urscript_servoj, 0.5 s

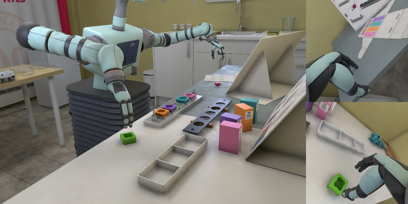R joints 45 110 -38 112 87 -70 94, 509 -493 77, 0 0 -100, 79 -61 0, 58, tips 13 4 104, 18 75 105, 3 75 105. L joints -16 77 46 96 112 -81 12, 426 586 77, -1 -1 -100, -100 5 1, 33, tips 12 -8 104, 12 -71 105, 5 -36 62. Torso joints 131. Base. Camera 975 -1047 384, -52 79 -33, 84 53 -5
servoj([0.7886, 1.9202, -0.6617, 1.9576, 1.5217, -1.2277, 1.6408]) # right
rq_move(72) # right
set_thumb([0.013, 0.004, 0.104]) # right
set_index([0.018, 0.075, 0.105]) # right
set_middle([0.003, 0.075, 0.105]) # right
servoj([-0.2771, 1.3355, 0.7987, 1.6678, 1.9560, -1.4181, 0.2077]) # left
rq_move(150) # left
set_thumb([0.012, -0.008, 0.104]) # left
set_index([0.012, -0.071, 0.105]) # left
set_middle([0.005, -0.036, 0.062]) # left
set_torso([0.131])
set_base([0.000, 0.000, 0.0000])

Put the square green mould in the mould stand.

servoj([0.7611, 1.8899, -0.6781, 1.9784, 1.4384, -1.2088, 1.6976]) # right
set_thumb([0.013, 0.003, 0.105]) # right
set_index([0.018, 0.074, 0.105]) # right
rq_move(149) # left
set_thumb([0.013, -0.007, 0.104]) # left
set_middle([0.005, -0.036, 0.063]) # left
set_base([0.000, 0.000, 0.0001])
